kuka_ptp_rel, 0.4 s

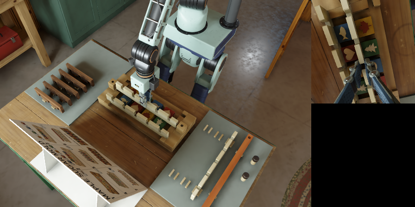R joints -18 26 -10 117 5 38 96, 446 67 90, -1 -2 -100, -100 0 1, 11. Torso joints 405. Base. Camera 935 483 999, -46 -34 -82, -61 79 1

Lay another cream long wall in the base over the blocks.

PTP_REL {A1 1.45, A2 0.94, A3 0.98, A4 0.48, A5 1.34, A6 -1.70, A7 -1.64}
GRIP(6.7)
